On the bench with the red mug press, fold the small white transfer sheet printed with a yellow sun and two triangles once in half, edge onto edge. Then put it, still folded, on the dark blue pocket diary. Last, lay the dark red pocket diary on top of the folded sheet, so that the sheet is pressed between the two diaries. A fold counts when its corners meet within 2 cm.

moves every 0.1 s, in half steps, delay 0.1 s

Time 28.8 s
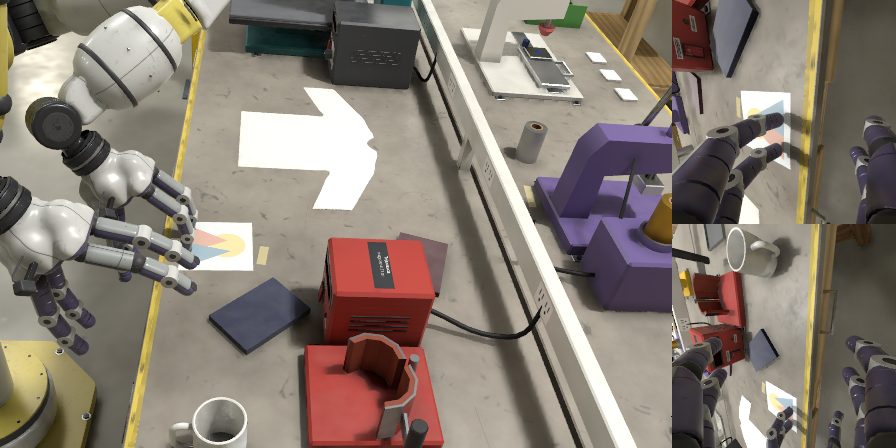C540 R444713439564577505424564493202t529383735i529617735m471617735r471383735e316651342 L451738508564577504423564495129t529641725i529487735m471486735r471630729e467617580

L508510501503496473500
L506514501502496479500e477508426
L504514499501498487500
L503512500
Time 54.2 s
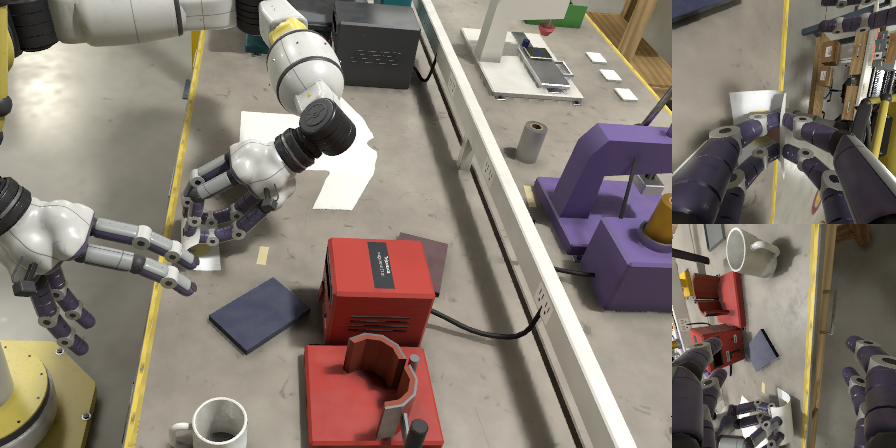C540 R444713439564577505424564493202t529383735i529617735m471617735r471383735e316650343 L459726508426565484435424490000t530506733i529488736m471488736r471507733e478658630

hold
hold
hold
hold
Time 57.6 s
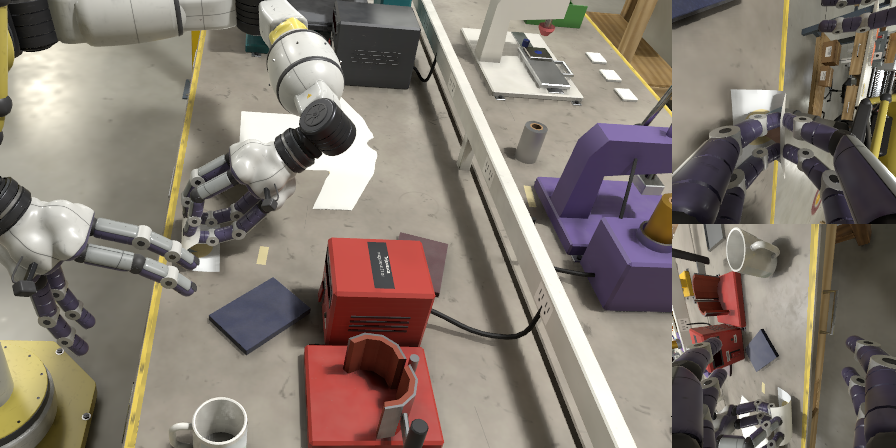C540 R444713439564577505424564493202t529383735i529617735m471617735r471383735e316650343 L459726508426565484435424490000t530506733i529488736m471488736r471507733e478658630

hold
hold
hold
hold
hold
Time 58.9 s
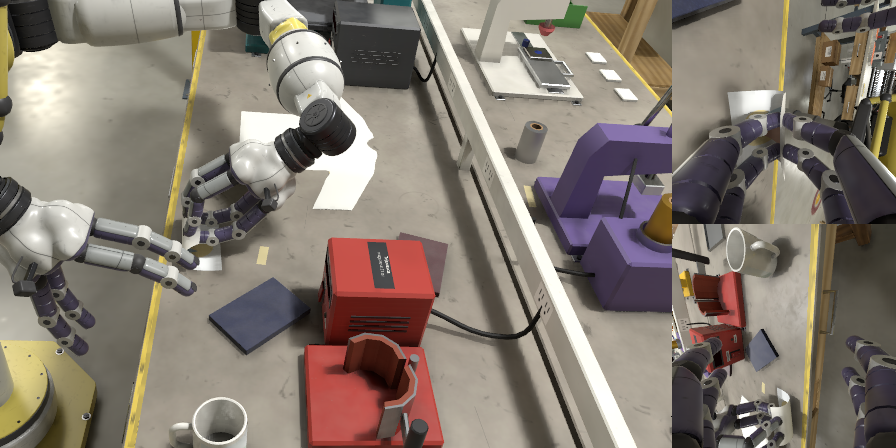C540 R444713439564577505424564493202t529383735i529617735m471617735r471383735e316650343 L459726508426565484436424490000t530506733i529488736m471488736r471507733e478658630

hold
hold
hold
hold
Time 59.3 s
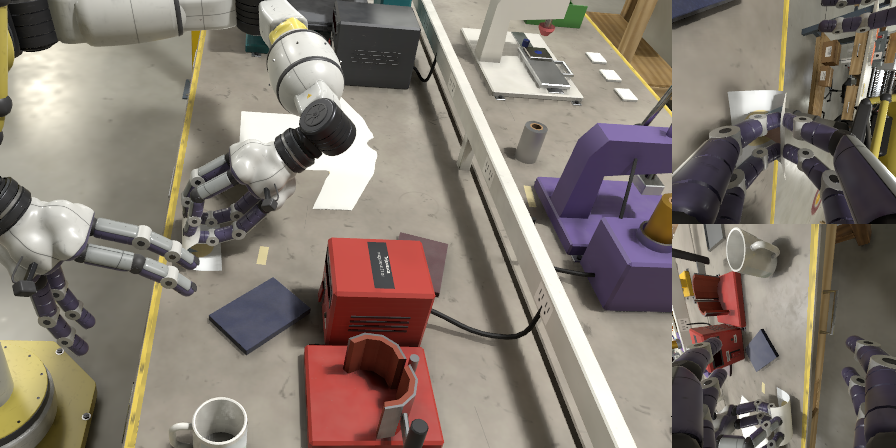C540 R444713439564577505424564493202t529383735i529617735m471617735r471383735e316650343 L459726508426565484436424490000t530506733i529488736m471488736r471507733e478658630

hold
hold
hold
hold
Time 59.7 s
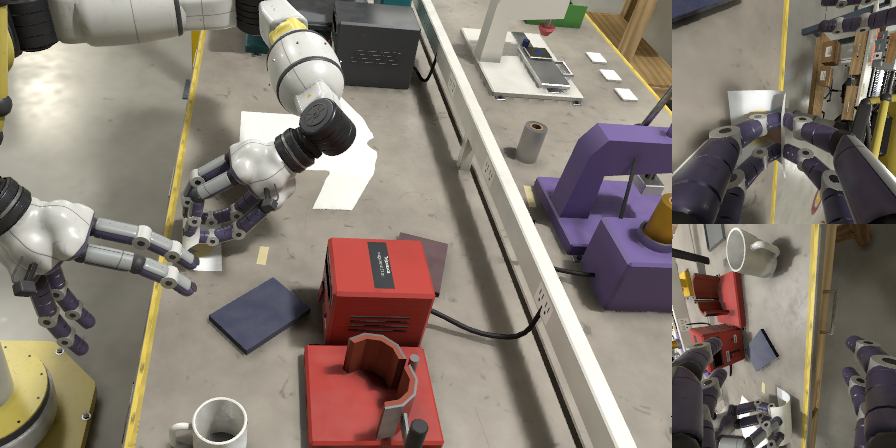C540 R444713439564577505424564493202t529383735i529617735m471617735r471383735e316650343 L459726508426565484436424490000t530506733i529488736m471488736r471507733e478658630

hold
hold
hold
hold
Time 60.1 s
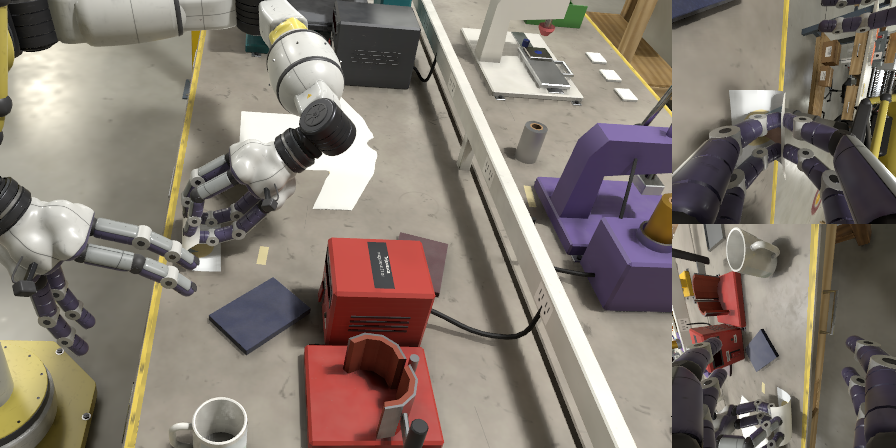C540 R444713439564577505424564493202t529383735i529617735m471617735r471383735e316650343 L459726508426565484436424490000t530506733i529488736m471488736r471507733e478658630

hold
hold
hold
hold
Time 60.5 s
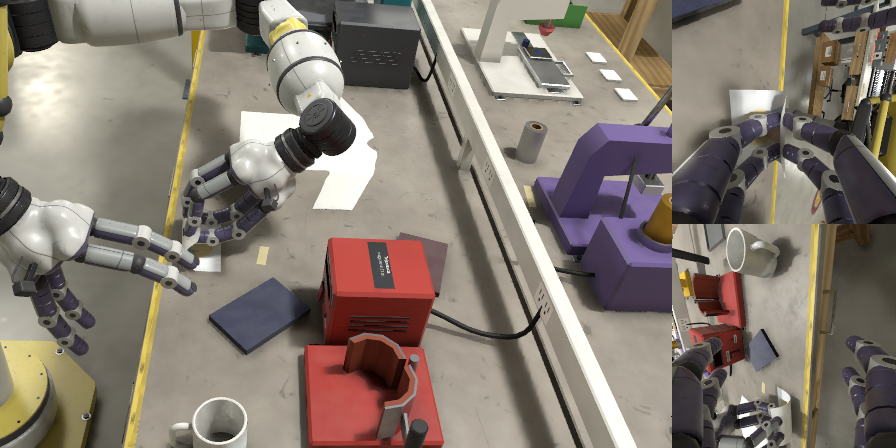C540 R444713439564577505424564493202t529383735i529617735m471617735r471383735e316650343 L459726508426565484436424490000t530506733i529488736m471488736r471507733e478658630

hold
hold
hold
hold
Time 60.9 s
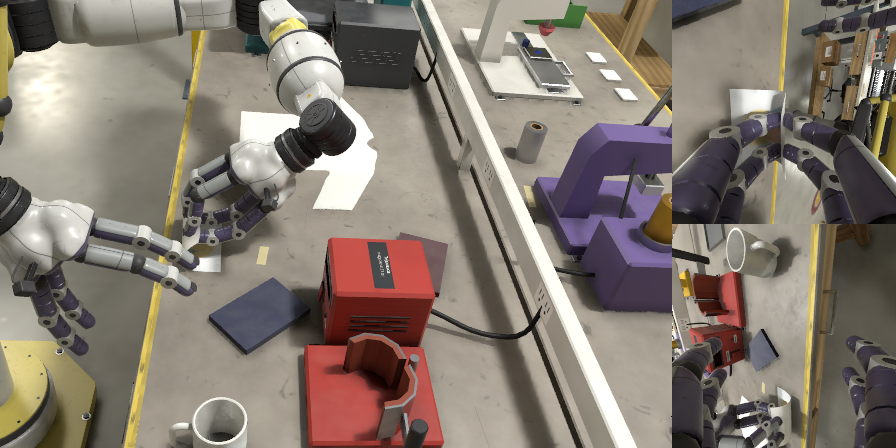C540 R444713439564577505424564493202t529383735i529617735m471617735r471383735e316650343 L459726508426565484436424490000t530506733i529488736m471488736r471507733e478658630

hold
hold
L506500501
L510502500
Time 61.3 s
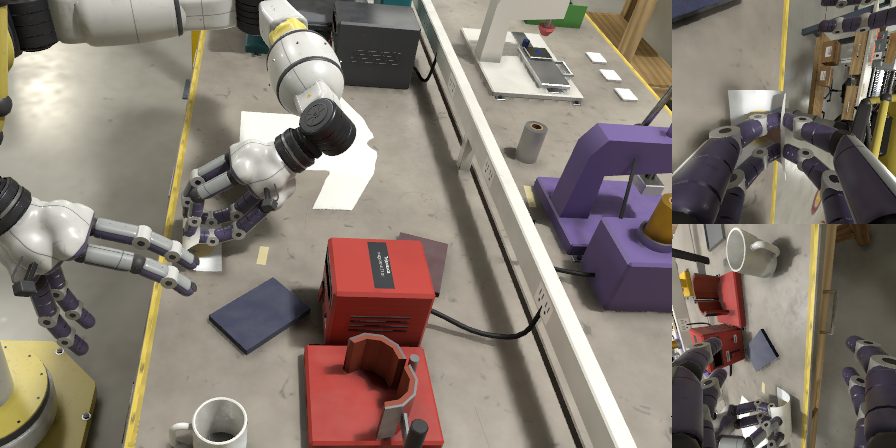C540 R444713439564577505424564493202t529383735i529617735m471617735r471383735e316650343 L459726508426565484436424490000t530506733i529488736m471488736r471507733e478658630

L516502501
L518504502
L518506502501500494500
L514510502502500489500
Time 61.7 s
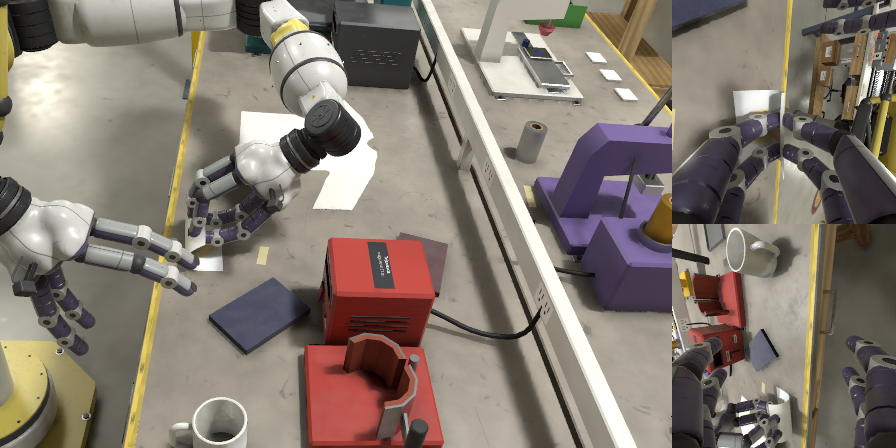C540 R444713439564577505424564493202t529383735i529617735m471617735r471383735e316650343 L462726509426565484436424490000t530506733i529488736m471488736r471507733e478659630

L511510502504500485500
L510512503503500483500
L506514501502500482500
L503514500503500480500e496476508
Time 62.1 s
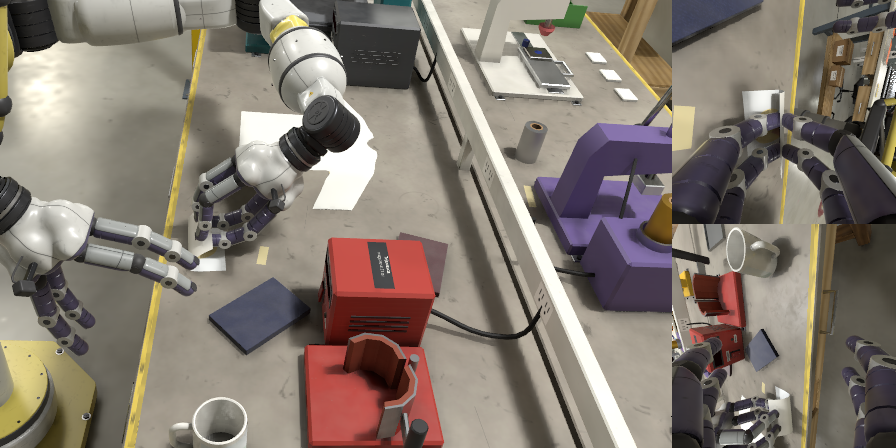C540 R444713438564577505424564493202t529383735i529617735m471617735r471383735e316650343 L465729509432572486429430488000t530506733i529488736m471488736r471507733e478657630

L502510499503500483500
L500508500502500489500
hold
hold
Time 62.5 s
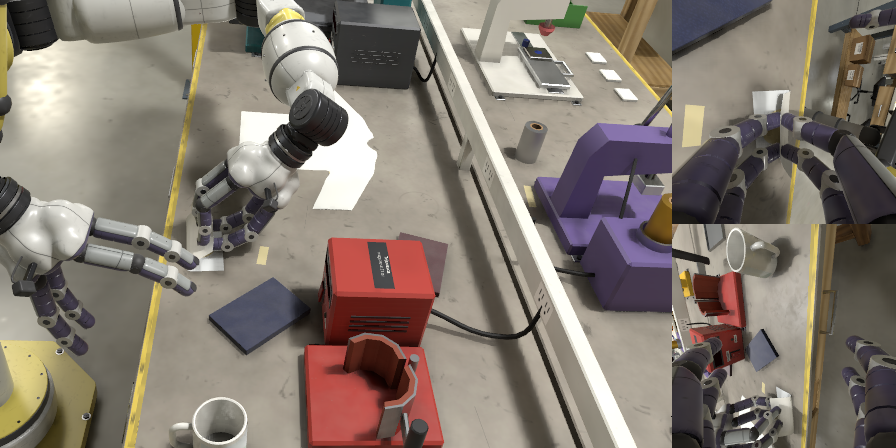C540 R444713438564577505424564493202t529383735i529617735m471617735r471383735e316650343 L466732509440579487422439487000t530506733i529488736m471488736r471507733e477653631

hold
L500500500499500498500
hold
hold
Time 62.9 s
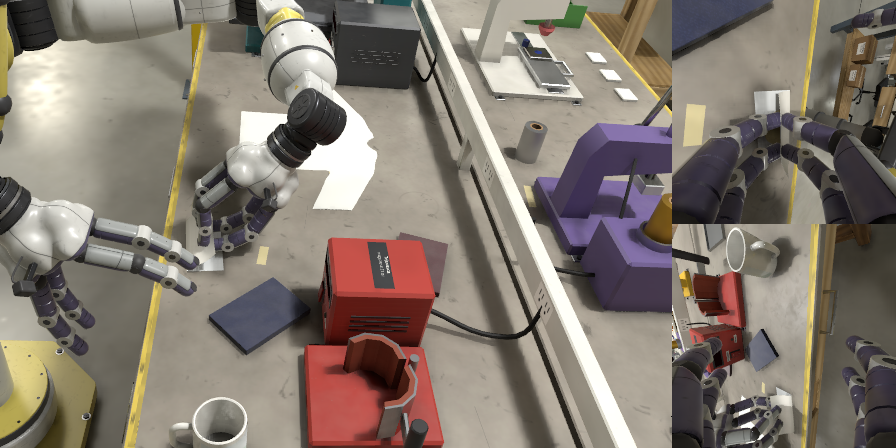C540 R444713438564577505424564493202t529383735i529617735m471617735r471383735e316650343 L466732509441580487421440487000t530506733i529488736m471489736r471507733e477653631

L502498499
hold
L500500500
hold
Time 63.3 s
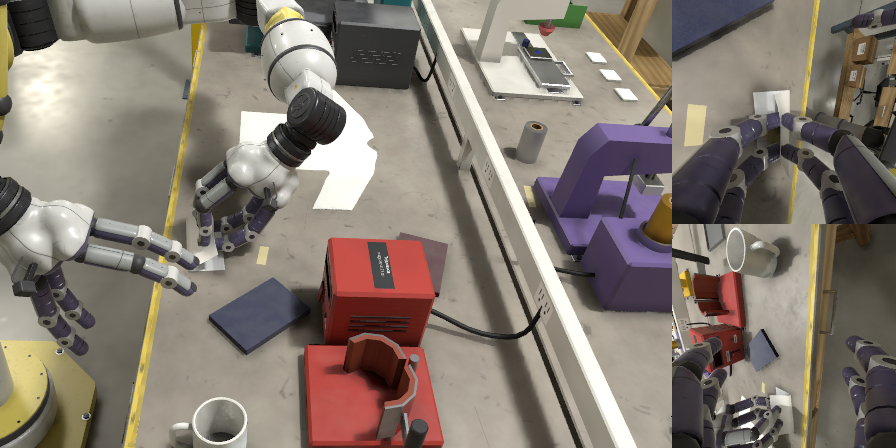C540 R444713438564577505424564493202t529383735i529617735m471617735r471383735e316650343 L466732509441580487421440487000t530506733i529487737m471489736r471507733e477653631

hold
L508506501501500494500
L514510502502500489500
L511512502502500486500
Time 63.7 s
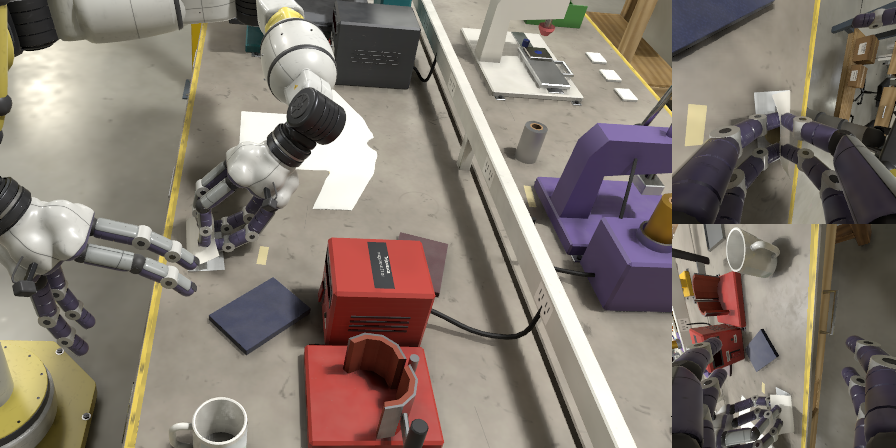C540 R444713439564577505424564493202t529383735i529617735m471617735r471383735e316650343 L466733510442581487420441487000t529506733i529487737m471489736r471507733e477653631

L503512500501500487500
L497510500502500489500
L497508500501500492500
L497506500
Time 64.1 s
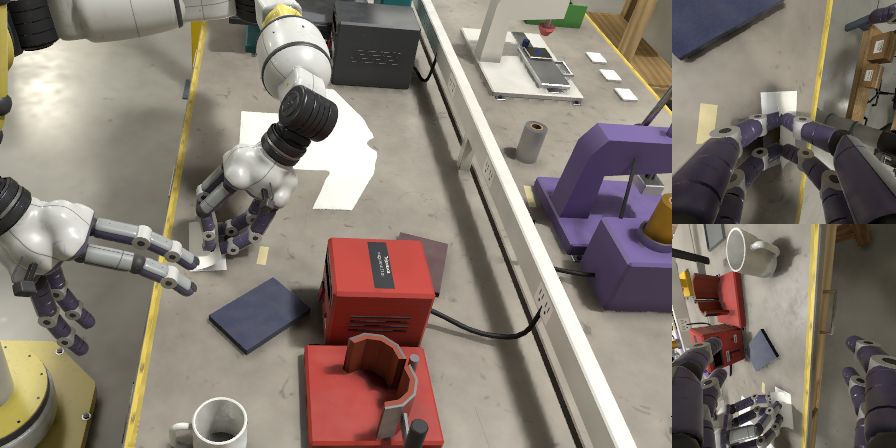C540 R444713439564577505424564493202t529383735i529617735m471617735r471383735e316650343 L468735510450586489415449486000t529506734i529488737m471489736r471507733e476651632

L500506500
hold
hold
hold
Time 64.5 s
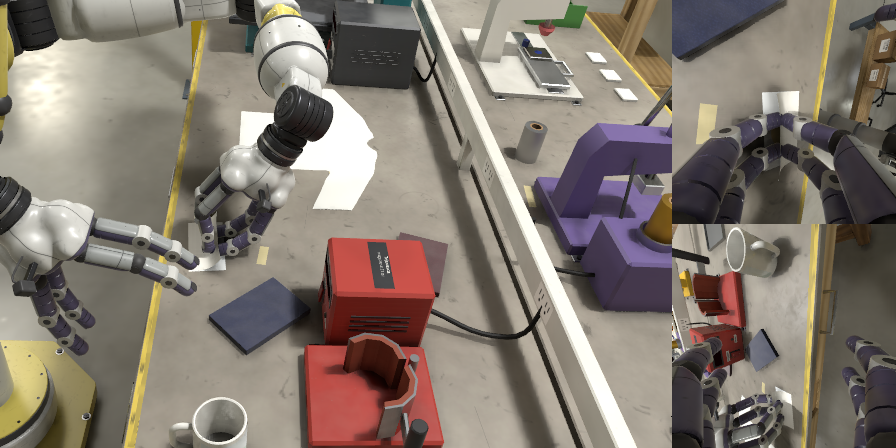C540 R444713439564577505424564493202t529383735i529617735m471617735r471383735e316650343 L468736510451586489415450486000t529506734i529488737m471489736r471507733e476651632

L500498500
L500494500
L497492500
L493496497
L489498495500502500500
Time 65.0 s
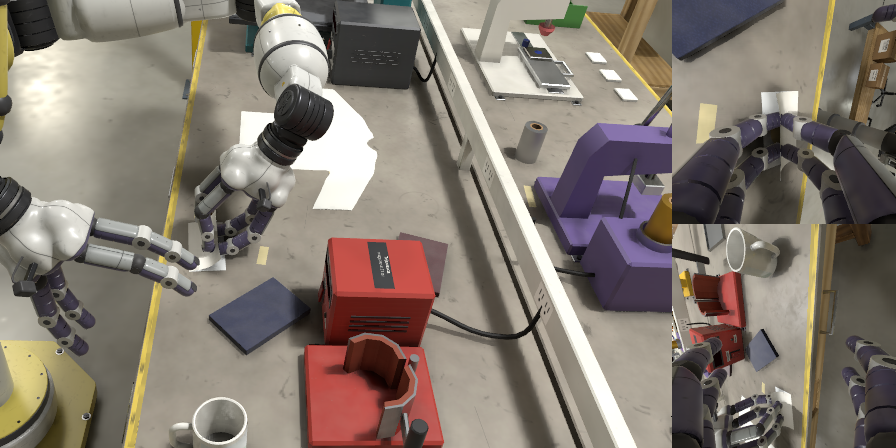C540 R444713438564577505424564493202t529383735i529617735m471617735r471383735e316650343 L468735510451586489415449486000t529506734i529488737m471489736r471507733e476651632

L485500493
L481500491500504500500e500490490
L477500492
L474500491500504500500
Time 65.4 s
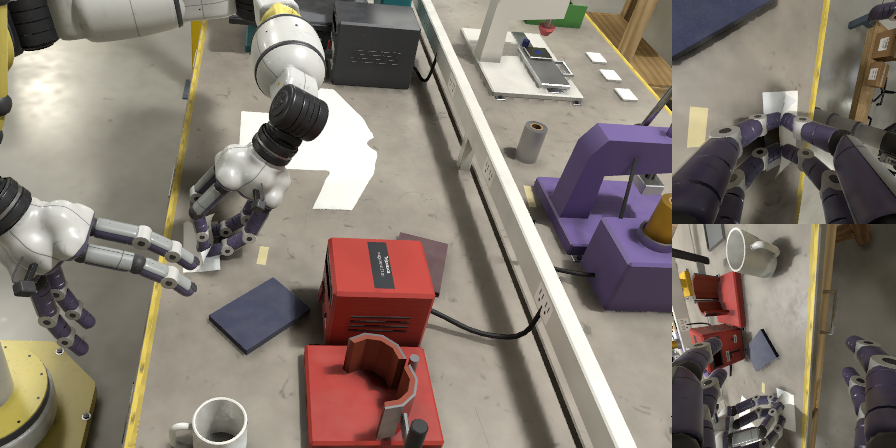C540 R444713439564577505424564493202t529383735i529617735m471617735r471383735e316650343 L465735509450586489415449487000t529506734i529488737m471489736r471507733e476650631

L473500490500504500500
L473500490500504500500
L473500490500504500500
L473500490500504500500
